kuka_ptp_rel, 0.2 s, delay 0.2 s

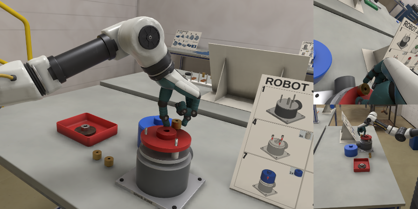R joints 51 42 60 22 -77 9, 565 -622 151, 0 0 -100, 86 -52 0, 18, tips 16 23 124, 16 70 125, 7 43 74, -10 41 66, -21 39 60. Torso joints 337. Base. Camera 80 -902 387, 77 54 -33, 60 -80 8

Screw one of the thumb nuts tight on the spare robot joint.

GRIP(8.6)
SET_thumb({thumb_x 1.0, thumb_y 3.1, thumb_z 0.7})
SET_index({index_x 0.8, index_y -2.5, index_z 0.1})
